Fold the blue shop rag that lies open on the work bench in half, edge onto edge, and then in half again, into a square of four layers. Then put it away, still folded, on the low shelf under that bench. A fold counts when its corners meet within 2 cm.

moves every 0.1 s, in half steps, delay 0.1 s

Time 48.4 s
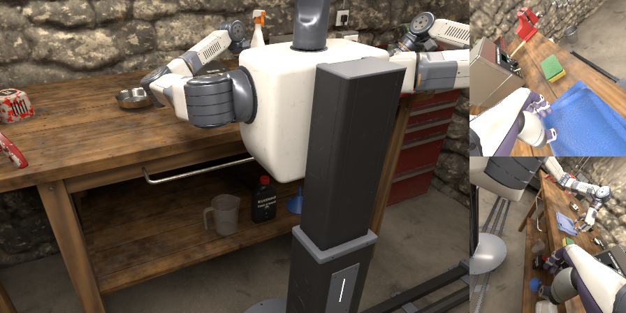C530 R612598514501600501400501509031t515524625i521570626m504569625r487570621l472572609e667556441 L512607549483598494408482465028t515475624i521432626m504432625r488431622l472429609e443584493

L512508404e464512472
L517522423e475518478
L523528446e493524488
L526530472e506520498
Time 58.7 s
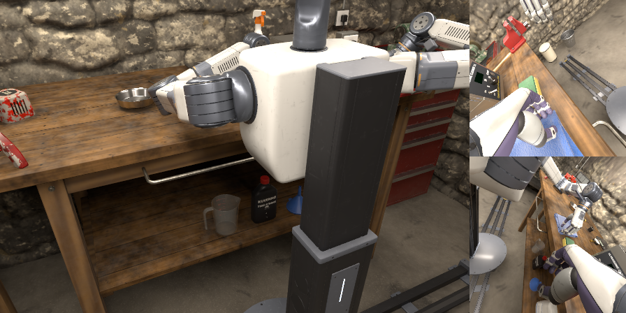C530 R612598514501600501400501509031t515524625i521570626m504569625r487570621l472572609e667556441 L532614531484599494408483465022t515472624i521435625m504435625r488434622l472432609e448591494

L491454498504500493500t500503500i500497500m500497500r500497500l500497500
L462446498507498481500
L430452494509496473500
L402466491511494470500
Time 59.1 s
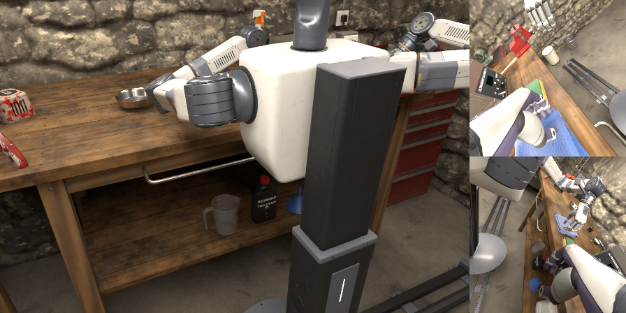C530 R612598514501600501400501509031t515524625i521570626m504569625r487570621l472572609e667556441 L529607531490599497407490465026t515474624i521433625m504433625r488432622l472430609e444589492

L390478490513494470500
L384488492511498470500
L386496491509500473500
L408500487507498481500
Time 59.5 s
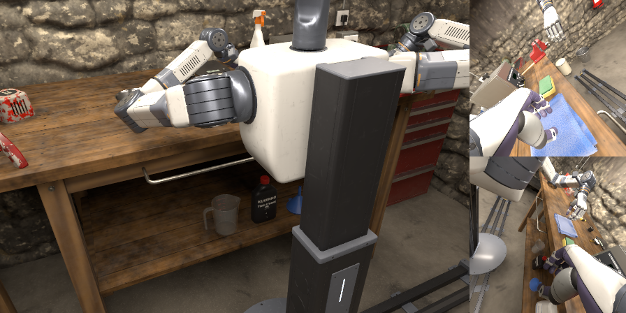C530 R612598514501600501400501509031t515524625i521570626m504569625r487570621l472572609e667556441 L508601529512599506409514462028t515475624i521432625m504432625r488431622l472430609e425597474

L431502483504494491500
L453502486501494496500
L468502488
L484502494
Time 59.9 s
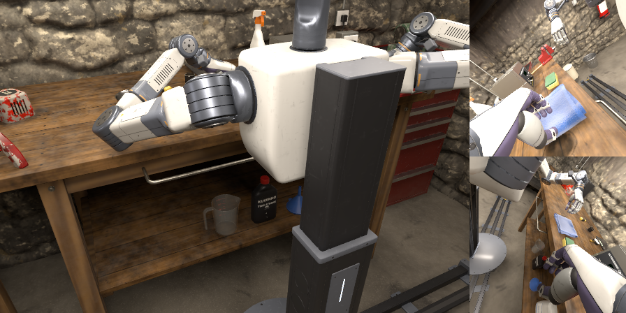C530 R612598514501600501400501509031t515524625i521570626m504569625r487570621l472572609e667556441 L493601526522597510412524460028t515475624i521432625m504432625r488431622l472430609e417602459

L493502498500500500500
L500500500
hold
Le496492499
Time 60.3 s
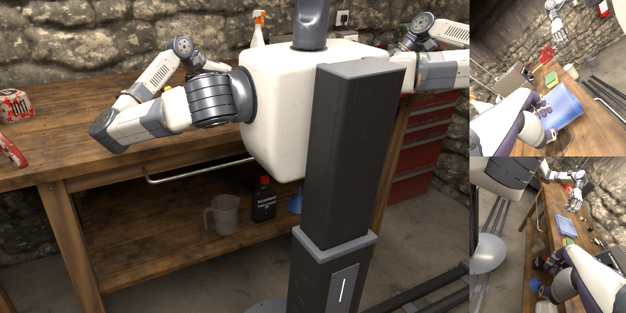C530 R612598514501600501400501509031t515524625i521570626m504569625r487570621l472572609e667556441 L490602526522597510412524459028t515475624i521432625m504432625r488431622l472430609e416602457

Le484474494
Le474456488
Le471446485
Le476446488
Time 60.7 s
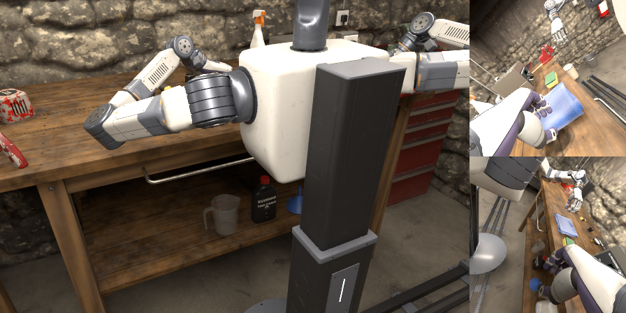C530 R612598514501600501400501509031t515524625i521570626m504569625r487570621l472572609e667556441 L491602526522597510412524460028t515475624i521432625m504432625r488431622l472430609e413597456

Le478448487
hold
hold
hold
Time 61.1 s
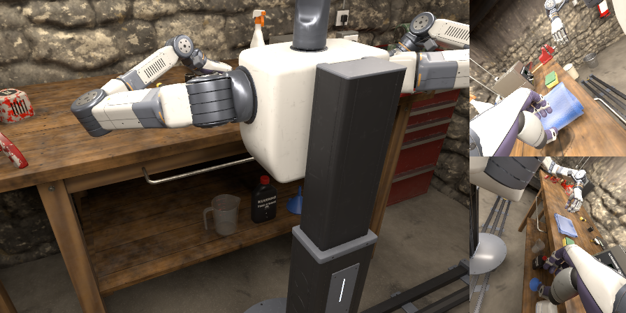C530 R612598514501600501400501509031t515524625i521570626m504569625r487570621l472572609e667556441 L491601526522597510412524460028t515475624i521432625m504432625r488431622l472430609e409587454

L501502502
L510522508500498500500
L523548515500496500500
L527560518500496500500
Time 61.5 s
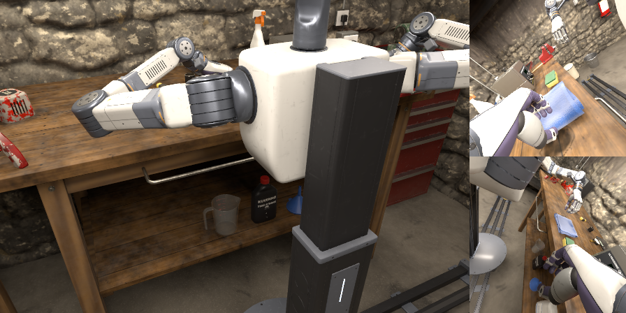C530 R612598514501600501400501509031t515524625i521570626m504569625r487570621l472572609e667556441 L492604527522597510412524459028t515475624i521432625m504432625r488431622l472430609e409588454

L525552516
L515534510500498500500
L507524504
L502516501
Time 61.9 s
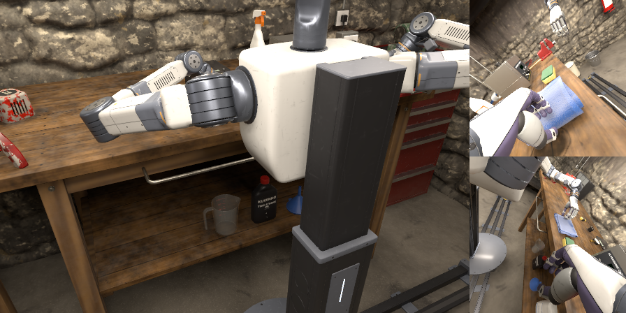C530 R612598514501600501400501509031t515524625i521570626m504569625r487570621l472572609e667556441 L496614530522597510413524457028t515475624i521432625m504432625r488431622l472430609e412593457

L502510499
L500506500
L500506500t500497500i500503500m500503500r500504500l500504500
L501506502t500495500i500504500m500505500r500505500l500505500
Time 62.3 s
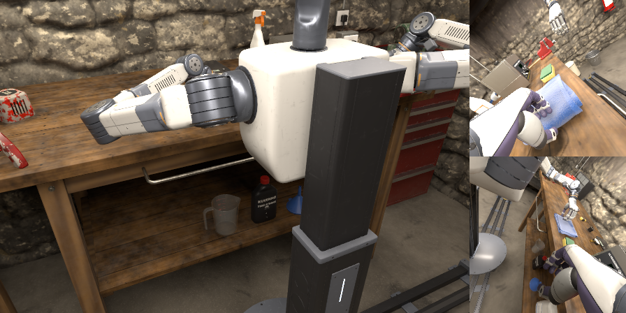C530 R612598514501600501400501509031t515524625i521570626m504569625r487570621l472572609e667556441 L496616530522597511413524457028t515475624i521432625m504432625r488431622l472430609e412594456

L502506501i500504500r500505500l500505500
L502506499t500496500i500505500m500505500r500506500l500505500
Lt500496500i500505500m500505500r500506500l500505500
L498504501i500505500m500505500r500506500l500505500
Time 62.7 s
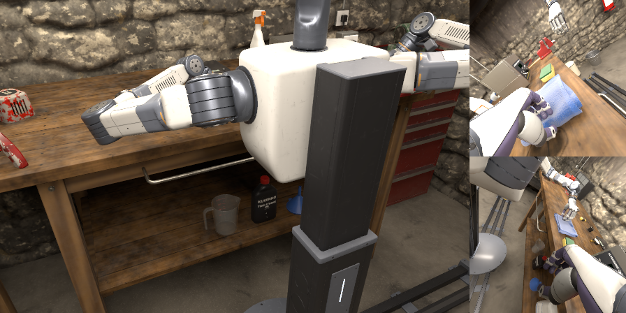C530 R612598514501600501400501509031t515524625i521570626m504569625r487570621l472572609e667556441 L497617530522597511413524457019t515471624i521436626m504437626r487438622l472436609e412595456

L498504501t500496500i500506500m500506500r500506499l501505500
L498506501t500496500i500506499m500506499r500506499l501505500
Lt500495500i500507499m500507499r500506499l500505500
L498506501t500494500i500508499m500507499r500505500l500505500
